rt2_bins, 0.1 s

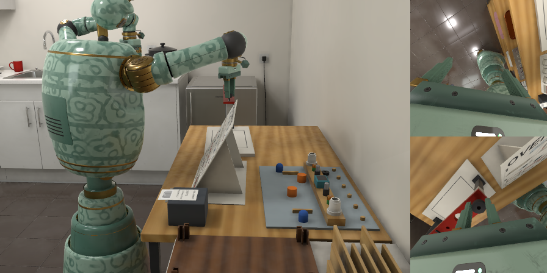R 524 -211 272, 0 0 -100, -98 -22 0, 29. L 394 295 369, 0 0 -100, 0 -100 0, 110. Base. Camera -787 -1381 609, 68 68 -28, 71 -71 -2

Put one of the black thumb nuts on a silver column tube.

0 128 128 126 128 128 128 255 128 128 128 128 128 128 0 128 128 128
